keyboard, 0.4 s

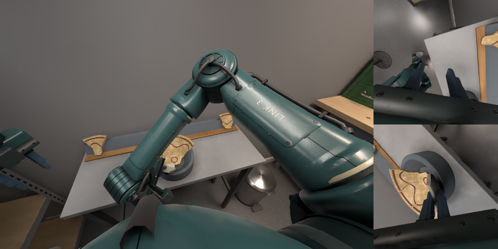R -91 442 236, 21 79 58, -32 61 -72, 7. L -406 320 155, 1 100 0, 25 -1 97, 47. Base. Head -15 42. Camera 532, 0 67 74, 100 0 0

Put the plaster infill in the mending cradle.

R> a2 f13 w4 x7
